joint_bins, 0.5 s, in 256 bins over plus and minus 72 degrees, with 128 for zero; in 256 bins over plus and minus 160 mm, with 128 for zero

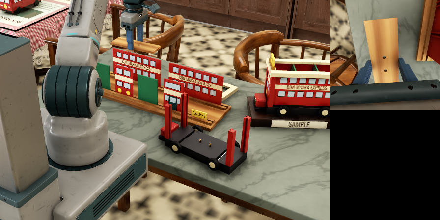R joints -27 56 -10 62 9 63 104, 677 245 92, 1 0 -100, -100 -5 -1, 57. Torso joints 505. Base. Camera -647 -651 774, 74 43 -52, 51 -86 1

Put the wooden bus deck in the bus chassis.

131 99 125 164 126 121 121 110 128 128 128 128
